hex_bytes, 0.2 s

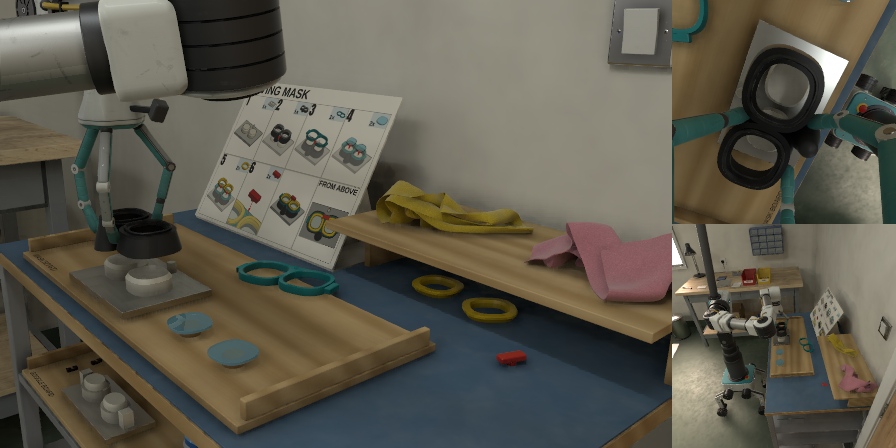R -297 278 919, 0 100 1, -84 0 -54, 68, tips 0 -46 199, 27 17 199, -35 25 199. Base. Camera 380, 0 28 96, 100 -1 0

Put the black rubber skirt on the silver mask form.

81A80E8627FB80B7F9B1F8008008008008008007F17FD800800800800
